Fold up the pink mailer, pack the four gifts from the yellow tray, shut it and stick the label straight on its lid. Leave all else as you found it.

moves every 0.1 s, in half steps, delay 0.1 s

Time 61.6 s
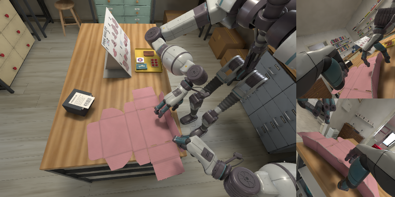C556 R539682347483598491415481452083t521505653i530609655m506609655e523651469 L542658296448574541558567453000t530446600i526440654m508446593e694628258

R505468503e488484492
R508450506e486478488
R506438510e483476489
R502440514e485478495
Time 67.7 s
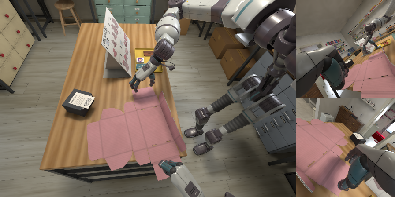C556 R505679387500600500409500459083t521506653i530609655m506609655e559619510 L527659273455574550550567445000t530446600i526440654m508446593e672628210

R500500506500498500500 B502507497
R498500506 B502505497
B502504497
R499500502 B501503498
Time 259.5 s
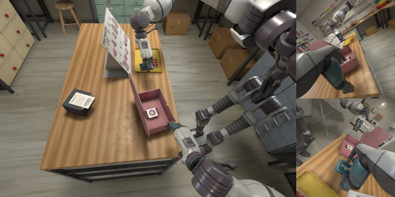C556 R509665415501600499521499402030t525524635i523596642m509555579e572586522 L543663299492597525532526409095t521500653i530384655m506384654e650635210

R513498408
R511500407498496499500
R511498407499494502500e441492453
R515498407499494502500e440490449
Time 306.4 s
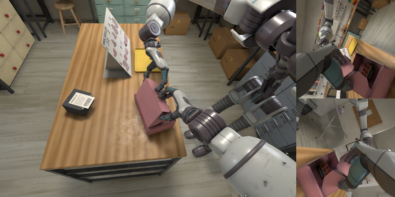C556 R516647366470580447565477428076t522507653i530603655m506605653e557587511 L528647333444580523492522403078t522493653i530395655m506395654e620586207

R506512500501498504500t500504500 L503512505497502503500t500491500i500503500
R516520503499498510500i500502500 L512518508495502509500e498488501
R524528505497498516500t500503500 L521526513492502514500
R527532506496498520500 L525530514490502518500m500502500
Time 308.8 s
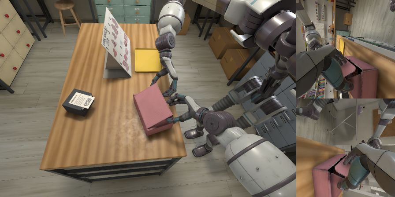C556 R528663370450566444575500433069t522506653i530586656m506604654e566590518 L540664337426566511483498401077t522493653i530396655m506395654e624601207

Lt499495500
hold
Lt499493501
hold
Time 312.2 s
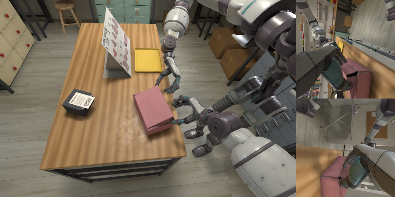C556 R535670379447556436572490432055t521513653i529573653m506603654e581595526 L546664334432573511483499401075t521490653i530394655m506394654e629602205

hold
R502502501497500495500t500505500i501503501m500498500 L498494501499500496500t500496500i500502500m500502500
R505502497494500492500t500509500i501501501m500495500 L496486501498500491500t500493500i500505500m500505500
R507502496492500485500t500511500i500500501m500492500 L493478502500500485500t500490500i500509500m500508500
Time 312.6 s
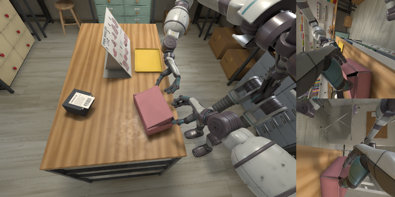C556 R535670379448556435572489432054t521514653i530573653m506603654e581595526 L546663334433573511483499401074t521489653i530395655m506395654e629602205

R509504497491502483500t500511500i500498501m500490500 L490474505500500479500t500489500i500510500m500510500
R509504497487502480500t500511500m500489500 L483474509501500475500t500489500i500511500m500511500
R510506495487502480500t500511500m500489500 L475480515499500475500t500491500i500511500m500511500e444466519
R509510492488500478500t500511500m500489500 L467488519499500477500t500492500i500511500m500511500e439472523
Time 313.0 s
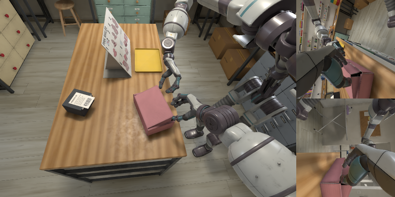C556 R537670378454557432570476432034t521528653i530573655m506591654e581597526 L545659335443581511483502401049t521476653i530407655m506407654e623596206

R509512490488500478500t500510500m500490500 L462492522501500477500t500492500i500510500m500511500e435480529
R508518488488502478500t500509500m500490500 L460496523501500477500t500491500i500510500m500510500
R505516483487502480500t500503500m500495500 L458496521500500479500t500491500i500508500m500510500
R504518480487502480500t500503500m500495500 L462500524501500484500t500490500i500506500m500505500
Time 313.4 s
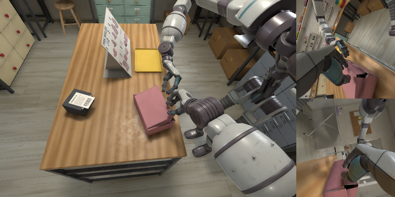C556 R539673376462558428564460434014t522540653i530572655m506578654e579600525 L538657339457589511484504401025t521466653i530420655m506421654e610592212

R503518482487502480500i500498500m500499500 L468512524500500487500t500497500i500505500m500504500
R502518486491502483500t501508498i500494498m500498499 L477516520t500497500
R503512490493500489500t500501500i499500500m500498500 L483512516499500496500i500503499m500501500
R502506494495500494500t500504499i500498499m500498500 L493518508t501492498i500506498m500503499
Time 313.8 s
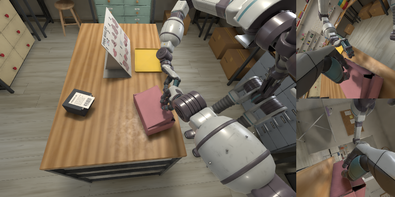C556 R540676372470557424557446437007t522545653i530570654m506574654e575606522 L532659344465593511484505401011t521459653i530428655m506427654e601593217

Rt499497501i500503501m500500501 L501524502t500498500i500499500m500501500
Rm500500501 L505532497t500498499i500501500m500501500
L505534497t499502501i500497501m500499501
Rt500499500 L504536499i500497501e500510500
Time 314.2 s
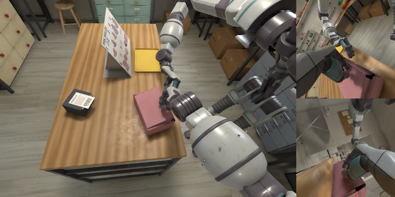C556 R541677371471556422555444439007t522545653i530571654m506573655e575607521 L531663345466594511484506401005t522455652i530430654m506429654e599595218

Rm500500499 L504532501i500497501
L501528502i501497501
L501524502
L502522501i501497501
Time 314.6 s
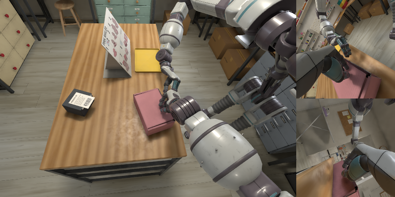C556 R541677371471556422555444439008t521544653i530572655m506572654e575607521 L532669345466593511484506401007t521456653i530429654m506428655e599597219

L502518501i500497501
hold
L500510500
Li500496501
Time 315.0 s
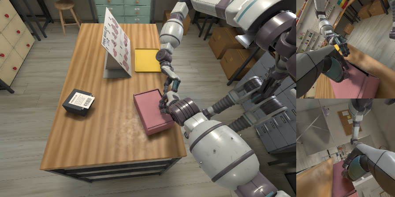C556 R541677371471556422555444439008t521544653i530572655m506572654e575607521 L532671345466593511484506401007t521456653i530429654m506428655e599599219

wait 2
R493498483 Lt501500500
R488498469 Li501495501
R485498466
R487500475
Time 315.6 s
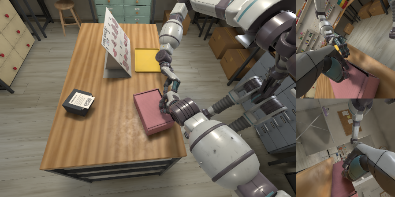C556 R540677368471556422555444439008t521544653i530572655m506572654e573609520 L532671345466593511484506401007t521456653i529429654m506428655e599599219

R488500486 Lt501501500
R488500492 Li501496502
Rt498500500
R492500498t496499501 L500510500500500500500
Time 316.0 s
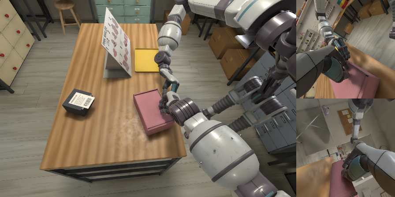C556 R538676365471556422555444439007t524545653i530572655m506572654e570610518 L532671345466593511484506401007t521456653i530429654m506428655e599599219

Rt495498501 Li501494502
Rt494498501
hold
R498502499t493497500 L500508500t501504501i500489502m500496500
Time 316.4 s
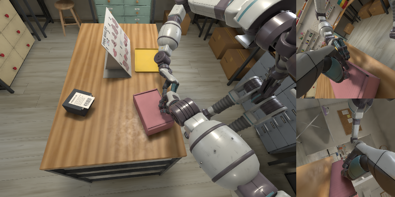C556 R538676365471556423555444438006t524545653i530572655m506572654e570610518 L532671345466593511484506401007t522457653i530429654m506428655e599599219

R505504504t493497500 L502504501t501509501i500484502m500493500
R512502514t493497500 L502494501t501514500i500479501m500490499
R518496530 L500484500t501515500i501481500m500491500
R514490536t500499500 L496476499499500502500t500511500i500494499
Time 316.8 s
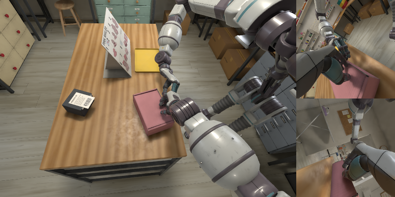C556 R539677367471556423555444438008t518543653i530572655m506572654e571610519 L532670345466593511484506401031t522466653i530412656m506419654e599599219

R506488529503498497500t503501500 L498480499497502503500t499501500i500505499
R490486526508498494500t504501500 L494484498494506507500t499497500i500508500
R478478533516496490500 L490482497491510510500t500496500i500506500
R470470543518496489500 L483470495486514512500e485466508
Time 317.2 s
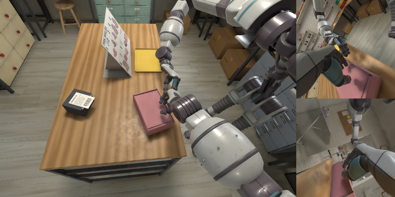C556 R540674373473559424554444437008t521543654i530572655m506572654e575605522 L531666345463593509481503402035t521470653i530414655m506415655e599597219

R471466548519494487500 L481460494483518516500e480456511
R472466546519496487500 L476458495480520519500
R470470543519496485500 L473468494477520520500
R462468537519496485500 L463472497477522522500
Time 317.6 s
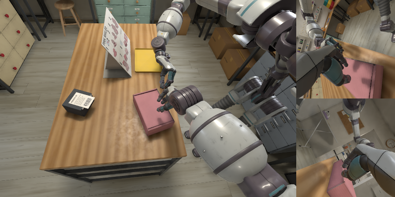C556 R534668383481571432552448432008t521543654i530572655m506572654e578597525 L527659343453588504470488405033t522469653i530415655m506415655e595589220

R457474533519494485500 L458484502479522523500
R452480527520494487500 L453492503479522523500
R448484522520494487500 L453496503477522522500
R444486514519496487500e457490477 L453496503477522522500e466472530
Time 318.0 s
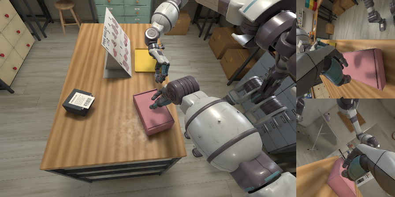C556 R526663390490581441550453427008t521543654i530572655m506572654e577594525 L518656343440580499459469414033t522469653i530415655m506415655e589584225

R439488507519496487500 L453498505477522522500e466474530
R436490504520496487500 L453496503479522523500e471476529
R440490505520494487500 L454496501479522523500
R448490505516496488500 L454496499479522523500
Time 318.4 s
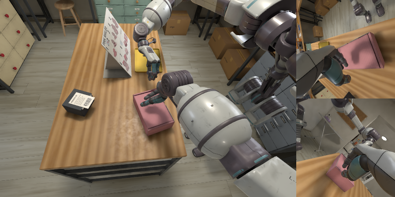C556 R514661392500588452548458423008t521543654i530572655m506573654e568592519 L508655344428570498453449428033t522469653i530415655m506415655e583579231

R463492506513498491500 L456498499477520522500
R478496504 L456498501477520522500
R491498502 L454496501479522523500e480482523
L454498499479522523500e483482522
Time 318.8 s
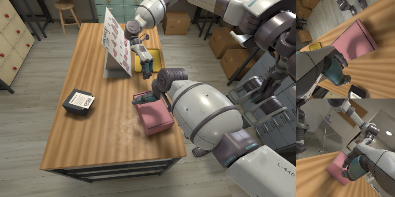C556 R508660393505591459547461421008t521543654i530572655m506573654e561592514 L498654344418557499453432444033t522469653i530415655m506415655e578576236

R500500500500500500500 L452496498479522523500
L450502500477522522500
L446508500477522522500
L436518504479522523500e474502530
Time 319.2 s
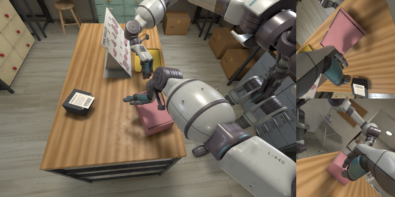C556 R508660393506591459547461421008t521543654i530572655m506573654e560591514 L488653344411544505457418463033t522469653i530415655m506415655e575574240

L425532507479522521500e468510536
L412546509479520521500e463522545
Re500502500 L405558511479520523500e460534551
R498498499 L402560513479520523500e461538553
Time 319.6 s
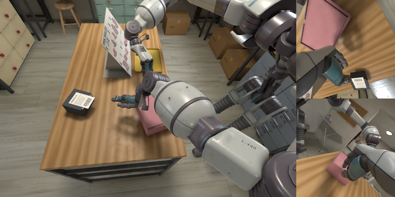C556 R508660393505591459547461421008t521543654i530572655m506573654e560592514 L472659345406532513466408482033t522469653i530415655m506415655e569576247

L409566510479520521500e464544552
L414546510482520520500e471536548
L433546509485516516500e475534543
L450536508488512513500
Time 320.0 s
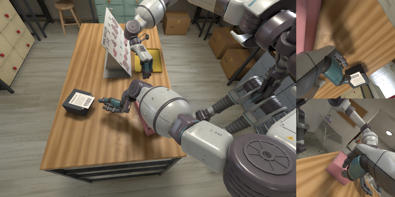C556 R508660393505591459547461421008t521543654i530572655m506573654e560591514 L453670348405522523478403499033t522469653i530415655m506415655e561583258

L469528505493508508500
L480512503496504505500
L494506500
hold
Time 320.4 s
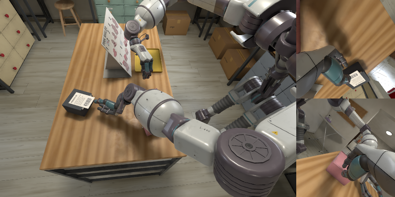C556 R508660393505591459547461421008t521543654i530572655m506573654e560592514 L447674349405517527483402505033t522469653i530415655m506415655e559588263

hold
hold
L479504508
L460506515501500502500
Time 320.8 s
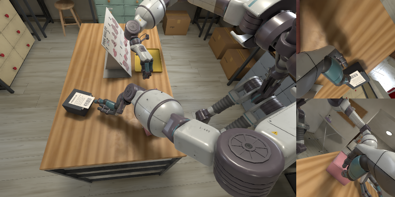C556 R508660393505591459547461421008t521543654i530572655m506573654e560592514 L447674349405517527483402505033t522469653i530415655m506415655e558588263

L448508520501500504500e482514540
L452510515501498504500e482512539
L461504513
L473504507501500502500
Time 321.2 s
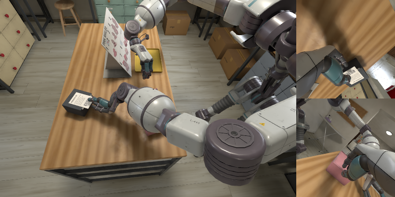C556 R508660393505591459547461421008t521543654i530572655m506573654e560592514 L437676353405515527486401504033t522469653i530415655m506415655e555590270

L484498504
hold
hold
hold
hold
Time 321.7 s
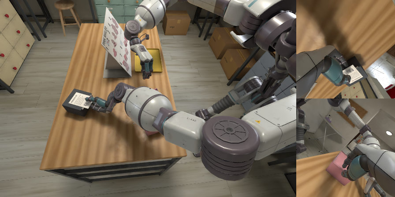C556 R508660393505591459547461421008t521543654i530572655m506573654e561592514 L435676354405514527487401504033t522469653i530415655m506415655e554592272

Lt500497500i500504500m500504500
Lt500495500i500506500m500505500
Li500506500m500506500
Lt500496500i500506500m500506500
Lt499496500i500506500m500506500
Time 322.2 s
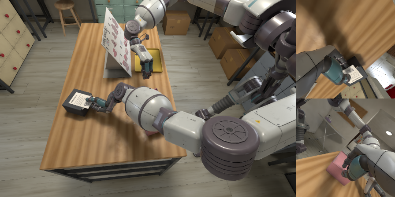C556 R508660393505591459547461421008t521543654i530572655m506573654e561592514 L435676354405514527487401504024t522465653i530421655m506420655e554592272

Lt499496500i500506500m500506500
Lt500495500i500506500m500506500
Lt500495500i500506500m500506500
Lt500495500i500507500m500506500
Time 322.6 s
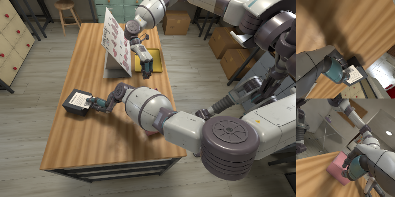C556 R508660393505591459547461421008t521543654i530572655m506573654e561592514 L435676354405514527486401504011t521460653i530428655m506428655e554592272

Lt500495500m500506500
Lt500495500i500504499
Lt500495500
Lt500497499i500504499m500502499
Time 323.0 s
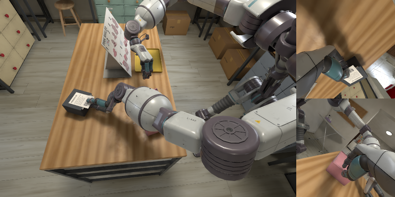C556 R508660393505591459547461421008t521543654i530572655m506573654e561592514 L435676354405514527486401504000t522454654i530435655m506435655e554592272

Lt501491497i499508498m500504498
Lt501485494i499512495m500506496
Lt502483494i499512495
Lt502482493i499512495m501506497
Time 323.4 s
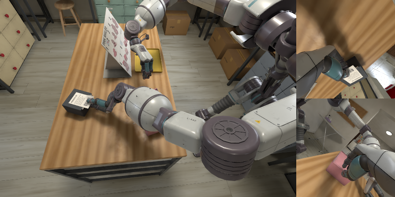C556 R508660393505591459547461421008t521543654i530572655m506573654e561592514 L435676354405514527486401503000t521452653i530437655m506437654e554592272

L500498500t502483494i499513495m501506498
L501494498499500498500
L502488499496500493500
L502482499495500488500
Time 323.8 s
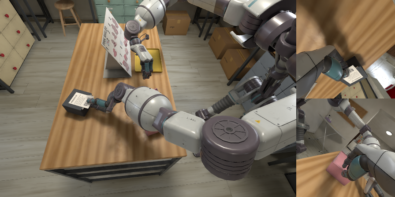C556 R508660393505591459547461421008t521543654i530572655m506573654e561592514 L435676354405515527486401504000t521452653i529436655m506437655e554591273

L502478501496500486500e497474510
L498476501496500484500e497482510
L498478501495500482500e494484513
L493478502496500480500
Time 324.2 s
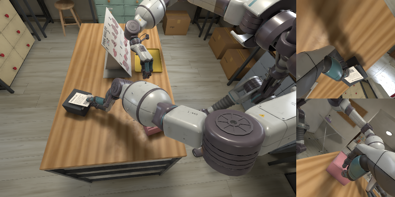C556 R508660393505591459547461421008t521543654i530572655m506573654e560591514 L435672353407524527477403507000t521452653i529438654m506436655e553586274

L493476502495500482500
L495480503498500487500
hold
hold
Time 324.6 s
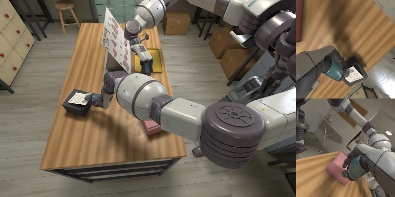C556 R508660393505591459547461421008t521543654i530572655m506573654e560592514 L434669354410535526466406510000t521452653i529438654m506436655e552583277

Lt502483494i500511496m501508496
hold
hold
L498490499497500497500
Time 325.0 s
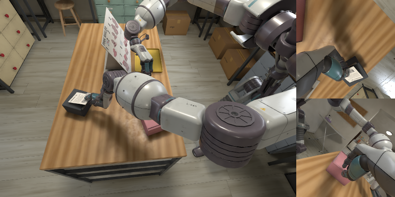C556 R508660393505591459547461421008t521543654i530572655m506573654e560592514 L434668354410536526465407509000t522452653i531438655m506436655e552583278

L496480501496500493500
L493470502497500491500
L495474503498500491500
L496470501498500493500
